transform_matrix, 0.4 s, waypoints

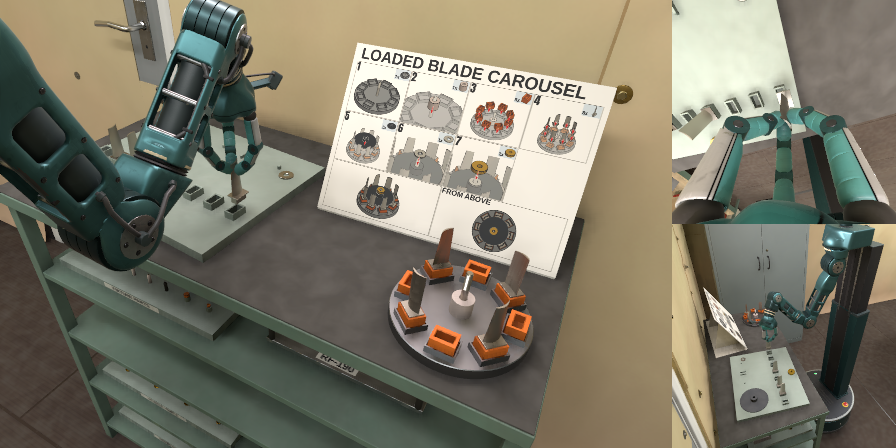R 454 -42 121, 1 -1 -100, -88 -48 -1, 1, tips 0 -7 151, 11 6 152, -5 3 151. Base. Camera -165 -396 523, 77 22 -59, 30 -95 4
matrix: 0.476 -0.880 0.010 0.454 -0.880 -0.476 -0.005 -0.042 0.009 -0.006 -1.000 0.121; gripper: 0.001; thumb: 0.000 -0.007 0.151; index: 0.011 0.006 0.152; middle: -0.005 0.003 0.151
base: 0.000 0.000 0.000

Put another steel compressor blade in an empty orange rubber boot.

matrix: 0.395 -0.910 0.126 0.416 -0.899 -0.411 -0.148 -0.176 0.187 -0.055 -0.981 0.166; gripper: 0.023; thumb: 0.000 0.013 0.137; index: -0.020 -0.012 0.127; middle: 0.021 -0.012 0.128
